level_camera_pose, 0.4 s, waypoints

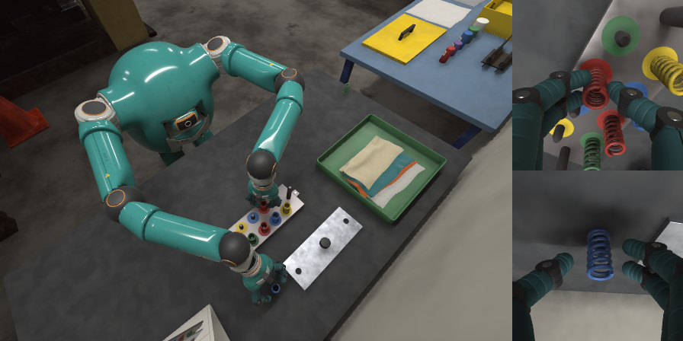R 10 736 57, 37 89 -26, 57 0 82, 45, tips 0 -32 145, 12 31 146, -12 31 146. L -11 711 302, 1 100 0, 94 -1 -34, 16, tips 0 17 146, 12 -14 147, -12 -18 147. Base. Camera 777, -5 86 52, 100 5 0
R502684264537589474557500582045t500500500i500500500m500500500 L497678326501600500594499466016t500500500i500500500m500500500 B500500500

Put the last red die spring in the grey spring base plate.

R502684264537589474557500582032t500507500i500493500m500494500 L497678326501600500594499466026t500505500i500494500m500494500
